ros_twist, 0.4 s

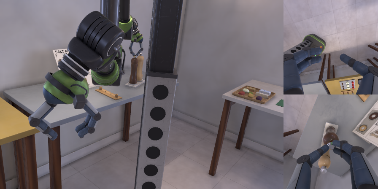R 7 -783 252, 1 -1 -100, 100 -3 1, 10, tips 0 -13 145, 12 13 146, -12 14 146. L 119 552 312, 0 0 -100, 87 50 0, 42, tips 0 30 129, 12 -29 131, -12 -29 131. Base. Camera -26 1031 605, -2 -94 -35, -100 -1 9

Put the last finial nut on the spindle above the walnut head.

right_twist: {linear: {x: -0.001, y: -0.004, z: 0.010}, angular: {x: 0.00, y: 0.00, z: 0.41}}
right_gripper: {position: 0.000}
right_thumb: {thumb_x: 0.000, thumb_y: 0.000, thumb_z: 0.000}
right_index: {index_x: 0.000, index_y: -0.003, index_z: -0.002}
right_middle: {middle_x: 0.000, middle_y: 0.000, middle_z: 0.000}
left_twist: {linear: {x: -0.001, y: -0.002, z: 0.001}, angular: {x: 0.00, y: 0.00, z: 0.00}}
left_gripper: {position: 0.042}
left_thumb: {thumb_x: 0.000, thumb_y: 0.000, thumb_z: 0.000}
left_index: {index_x: 0.000, index_y: 0.000, index_z: 0.000}
left_middle: {middle_x: 0.000, middle_y: 0.000, middle_z: 0.000}
cmd_vel: {linear: {x: 0.000, y: 0.000}, angular: {z: 0.000}}
